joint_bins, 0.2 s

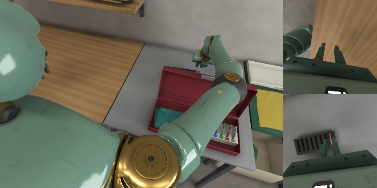R joints 98 41 -99 47 -105 63 -9, 721 -420 111, 44 0 -90, 0 -100 0, 15. L joints 84 64 -69 116 129 -122 0, 448 309 157, -1 0 -100, 100 -5 -1, 30. Torso joints 264. Base. Camera 9 -239 686, 61 12 -78, 20 -98 1

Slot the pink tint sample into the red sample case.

120 125 130 123 130 121 128 34 128 128 128 128 128 128 128 70 128 128 128 128
